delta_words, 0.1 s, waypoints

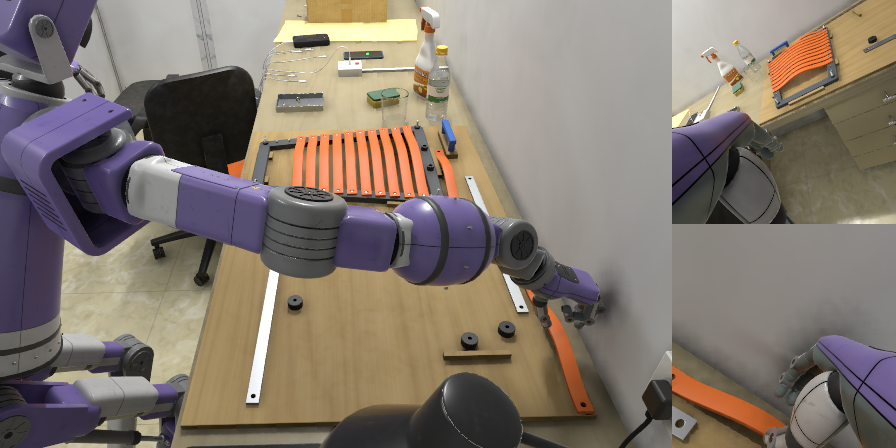R 346 639 569, 13 99 0, 99 -13 1, 32, tips 15 24 125, 23 70 125, 6 70 125, -10 40 66. L -629 493 1130, 0 100 0, -95 0 -30, 96, tips 15 12 123, 21 -106 124, 4 -106 125, -13 -107 122. Base. Camera 1479, -2 61 79, 100 3 0

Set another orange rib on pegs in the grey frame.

R left 1 close 1t500500500i500499500m501499500r500499499 L away 1 B500500500
